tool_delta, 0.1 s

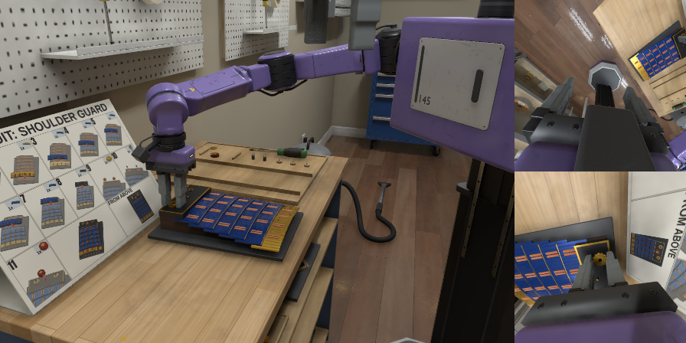R -182 389 830, 0 100 0, -96 0 29, 25. L 95 28 522, 0 100 0, -36 0 93, 94. Base. Camera 462, 0 36 93, 100 -1 0

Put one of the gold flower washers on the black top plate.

R499500502500500500496 L500500500 B500500500
